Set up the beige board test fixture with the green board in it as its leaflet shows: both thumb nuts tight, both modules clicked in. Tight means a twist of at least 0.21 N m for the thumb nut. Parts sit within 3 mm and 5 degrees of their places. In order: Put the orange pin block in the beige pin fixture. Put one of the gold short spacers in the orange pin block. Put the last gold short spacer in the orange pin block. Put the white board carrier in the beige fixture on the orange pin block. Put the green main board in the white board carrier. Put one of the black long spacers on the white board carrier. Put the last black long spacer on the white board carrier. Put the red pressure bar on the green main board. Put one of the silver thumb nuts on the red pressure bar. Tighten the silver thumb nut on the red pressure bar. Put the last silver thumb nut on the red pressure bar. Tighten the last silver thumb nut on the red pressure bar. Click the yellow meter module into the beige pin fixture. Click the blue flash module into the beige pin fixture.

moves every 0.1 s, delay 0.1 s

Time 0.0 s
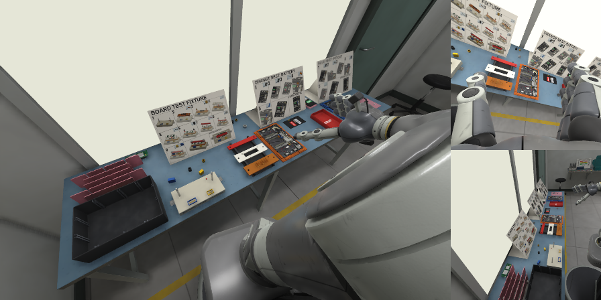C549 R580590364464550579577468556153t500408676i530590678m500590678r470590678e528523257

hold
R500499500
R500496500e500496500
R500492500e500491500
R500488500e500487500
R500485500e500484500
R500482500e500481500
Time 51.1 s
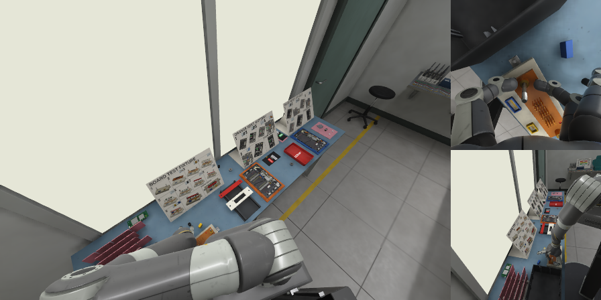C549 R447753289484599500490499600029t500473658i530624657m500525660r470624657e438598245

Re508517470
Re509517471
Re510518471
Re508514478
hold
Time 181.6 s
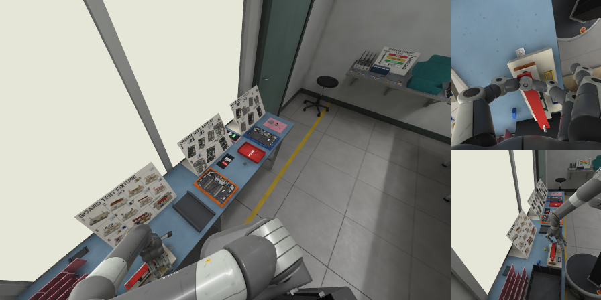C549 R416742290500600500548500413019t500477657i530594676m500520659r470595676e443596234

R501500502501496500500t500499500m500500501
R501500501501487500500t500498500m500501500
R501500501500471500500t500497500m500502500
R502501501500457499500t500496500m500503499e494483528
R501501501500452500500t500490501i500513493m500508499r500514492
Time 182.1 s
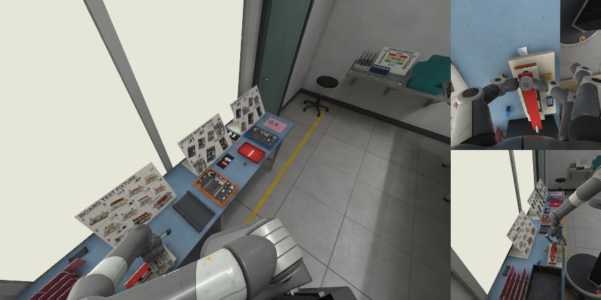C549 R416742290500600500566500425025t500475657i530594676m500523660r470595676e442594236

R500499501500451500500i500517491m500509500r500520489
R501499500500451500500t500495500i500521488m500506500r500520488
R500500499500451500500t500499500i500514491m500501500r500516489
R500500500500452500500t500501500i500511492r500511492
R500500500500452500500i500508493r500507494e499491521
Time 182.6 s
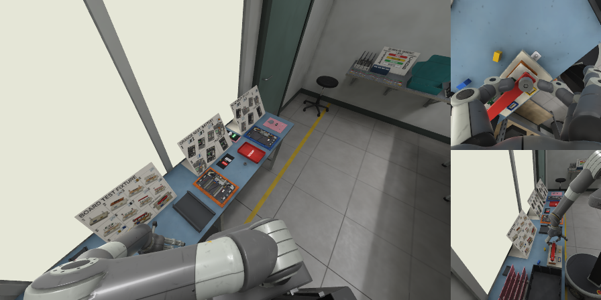C549 R417742290500600500599500510041t500467658i530616664m500531660r470617663e440586249

R502500497499452500500i500506495r500503497
R505501494499451499500t500504499r500502498
R508501490499450499500r500503497
R512501487499450499500t500505498
R515501488500449499500r500505496
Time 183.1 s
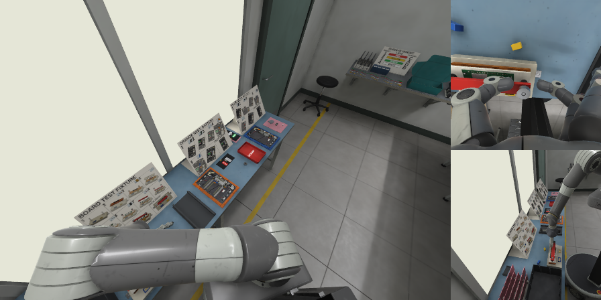C549 R414742292499600500552500586042t500466659i530624657m500530660r470621660e441581262

R502500500500450500500t500501500r500503497
R499502503500452500500t500499500r500504497
R499500501500452500500
R502499499500452500500t500499501
R501499500500452500500t500499501
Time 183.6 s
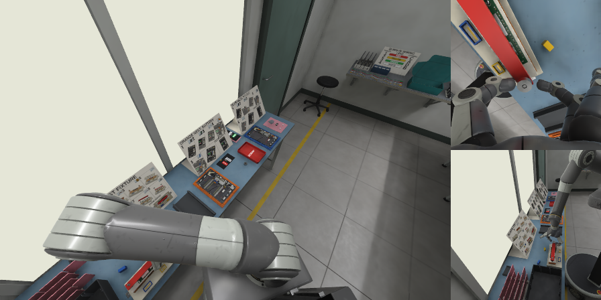C549 R417742290500600500458500591039t500469657i530624657m500530660r470625657e441578274

R500500501500452500500
R500500500500456500500
R501500500500474500500
R501500500500492499500
hold
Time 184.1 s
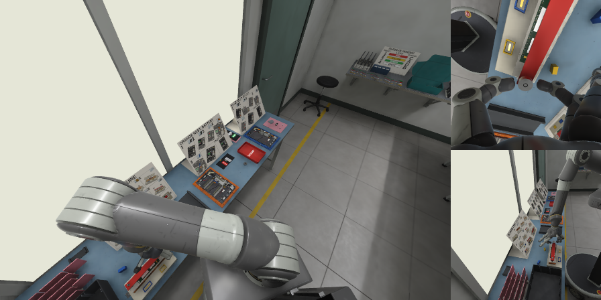C549 R416742290499600500405499533040t500468658i530624657m500530660r470624658e441577282

Rt500505500m500496500
Rt500512500m500488500
Rt500512500m500488500
Rt500506500m500494500
Rt500501497i500498502m500494496r500499500
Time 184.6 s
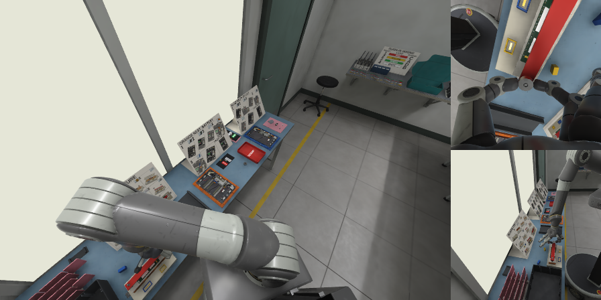C549 R417742290500600500405500532023t500476658i530624657m500522660r470624658e441577281

Rt500508494i500494505m500482489r500496503
Rt500512491i500493506m500476484r500493506
Rt500509494i500492506m500482489r500492506
Rt500511495i500492506m500480490r500494505
Rt500513494i500492506m500477488r500495504
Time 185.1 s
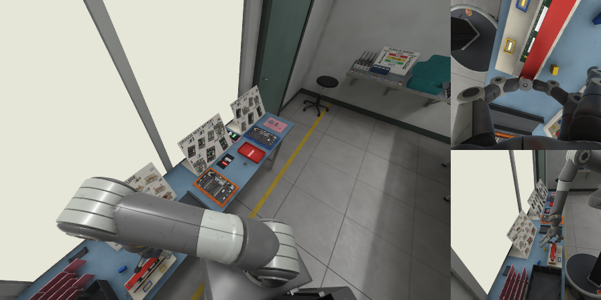C549 R417742290500600500405500532022t500476657i530617663m500521659r470614666e441577282

R500499499499504500500t500515493i500492505m500474486r500496503
R500499499499521500500t500516491i500492505m500472483
R501499500500540499500t500517491i500492505m500471482
R500499500500548499500t500518491i500492505m500471482
R500499500500549500500i500492504e498502481
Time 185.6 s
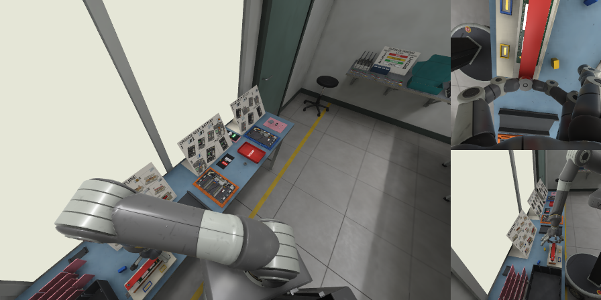C549 R417742290500600500421500561020t500477657i530605671m500520659r470609670e441577279

R501500500500549500500
R501500501499550499500t500518490i500496502
R501500500499549500500i500497501m500473483r500499500
R501500500500549500500
R501500500500549500500
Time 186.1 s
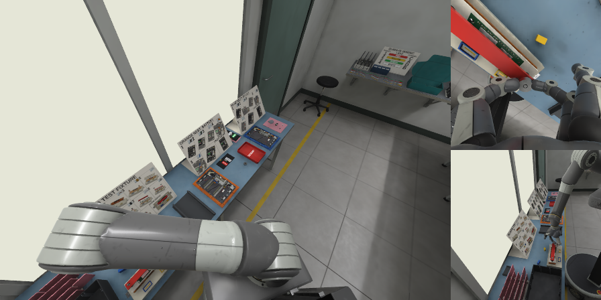C549 R416742290500600499506501600019t500477657i530596676m500519659r470608671e440579269

R501500500500549500500r500495503
R501500500500549500500r500493504
R501500500500548500500
R500499500500549499500
R500499500500549499500
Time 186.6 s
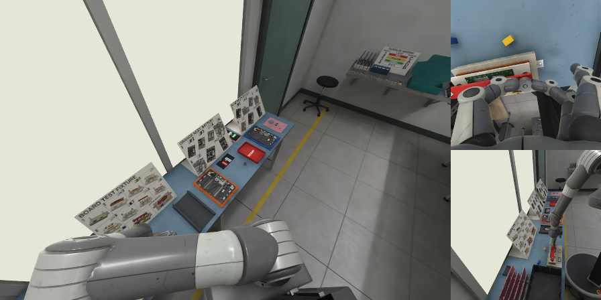C549 R417742290500600499585501552019t500477657i530595676m500519659r470601674e440583256

R500500500501549500500r500498501
R500500500501549500500e503511474
R500499500500549500500
R499499500500549500500
R499500500500549500500
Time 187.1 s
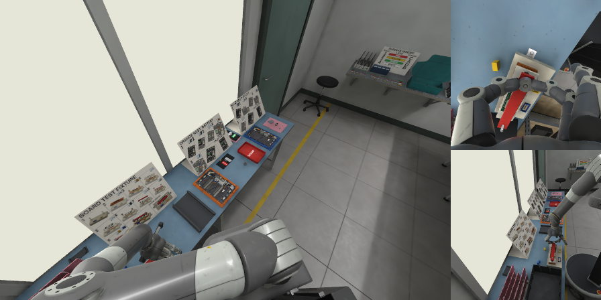C549 R417742290500600499591500459019t500477657i530595676m500519659r470599675e441590243

R499499500501545500500
R500499501501528500500
R501500501500510499500
Rt500517489m500474484r500499500
Rt500516490m500474485
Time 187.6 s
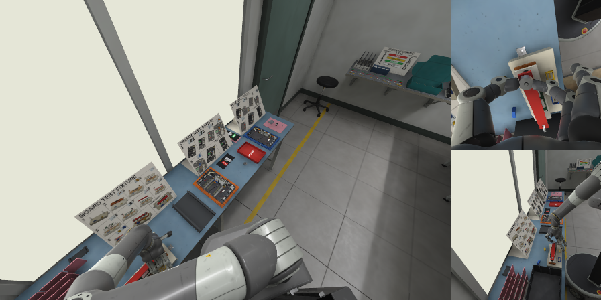C549 R416742290499600501549501413021t500476659i530595676m500520660r470599675e442593237

R500500500500500500500m500475485r500498500
Rr500497501
hold
hold
R500500500500500500500
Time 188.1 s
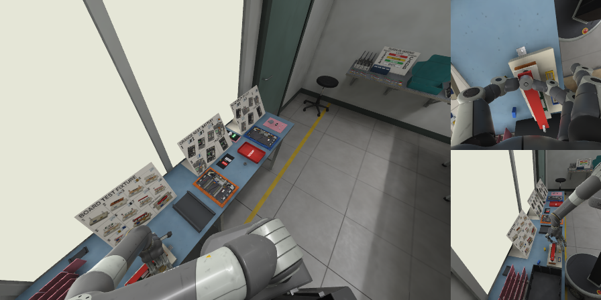C549 R416742290499600501550501413021t500476659i530595676m500520660r470595676e442593236

hold
hold
hold
Rt500516491m500476487
R501500501499503499500t500508496m500488495
R502500502498504498500t500499500m500499500
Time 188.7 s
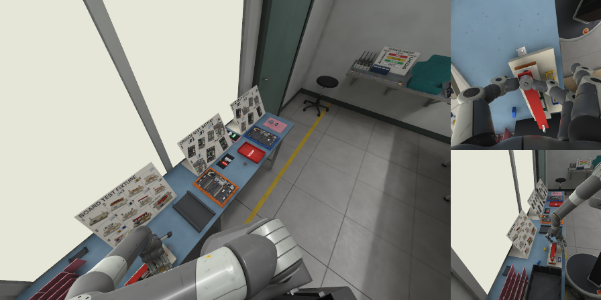C549 R416742290499600501550502413021t500476659i530595676m500520660r470595676e442593236

R502501502499497498500t500498500m500501500
R502501502500488499500t500497500m500502500
R501500501500472500500t500496500m500503500
R501500501499458500500t500492500i500510495m500508500r500510495
R501501501499452500500t500494499i500517491m500508499r500517491
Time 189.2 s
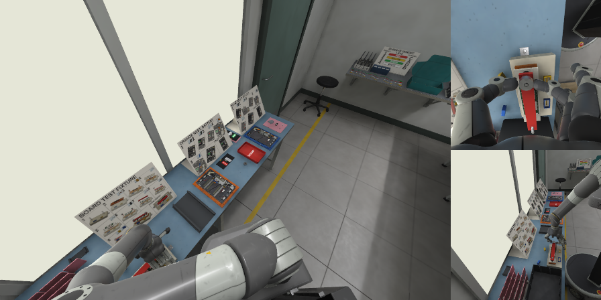C549 R416742290500600500573500431029t500473659i530595676m500524660r470595676e442592239

R500500500500451500500i500517490r500517490e498491515
R501499499500451500500i500516489m500502500r500516489
R500499499500452500500i500513490r500513490
R500500501500452500500i500510493m500499500r500510492
R500500500500452500500i500506495m500499500r500506495
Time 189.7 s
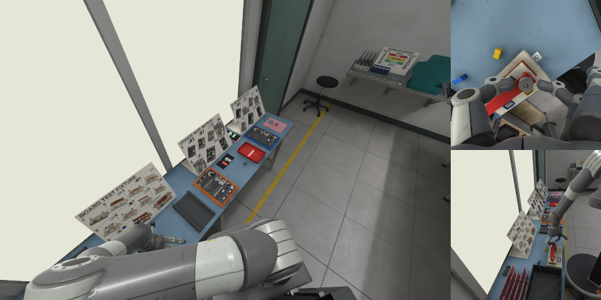C549 R417742290500600500598500520041t500467657i530620661m500531660r470620661e440586249

R500500499500452500500
R501500500500452500500i500501499e500491524
R501500500499452500500
R501500500499452500500
R500500500500452500500
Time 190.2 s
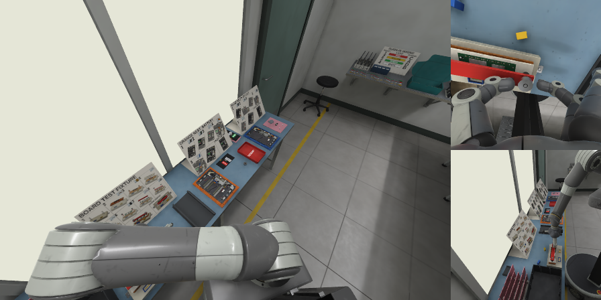C549 R417742290500600500541500591040t500467657i530624657m500530660r470624657e440580263

R500500500500452500500
R501500500500453500500
R501499501500453500500
R500499501500452500500
R500500500500452500500
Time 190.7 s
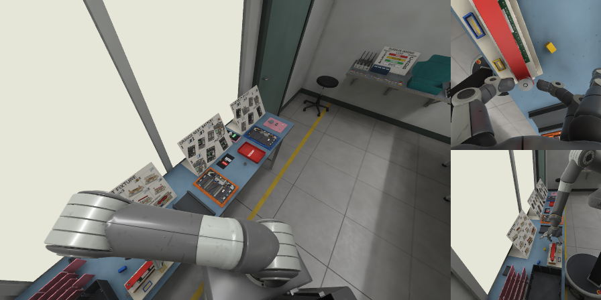C549 R417742290500600500450500586040t500467658i530624657m500530660r470624657e441578275

R500500500500453500500
R500500500500456500500
R500500500500473499500
R501500500
R501500500499500500500
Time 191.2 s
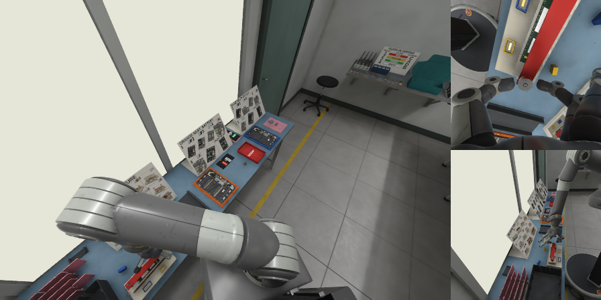C549 R416742290500600500405500532040t500467658i530624657m500530660r470624657e441577281

Rt500505500m500496500
R500500501500501500500t500512500m500488500
Rt500512500m500488500
Rt500510500m500494500
Rt500496500m500499500
